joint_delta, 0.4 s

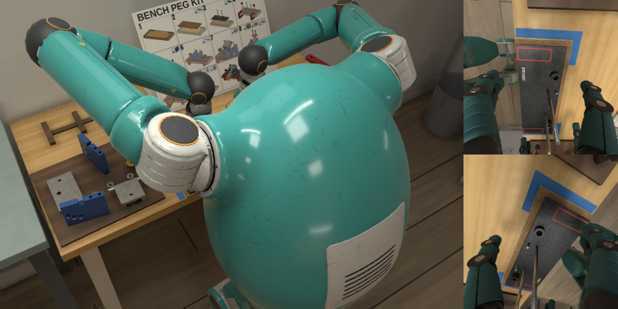R joints 75 49 -74 132 72 -88 -110, 295 -94 54, -3 3 -100, -89 -46 1, 126, tips 0 -74 146, 12 73 147, -12 73 146. L joints 108 43 -104 137 -104 65 117, 266 73 70, 2 1 -100, 100 -2 2, 126, tips 0 75 145, 12 -74 147, -12 -74 147. Torso joints 461. Base. Camera -391 417 934, 54 -37 -75, -53 -85 3

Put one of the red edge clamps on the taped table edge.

R463646558522545524593469t500517500i500480500m500479500 L500500500500500500501500i500500500m500500500
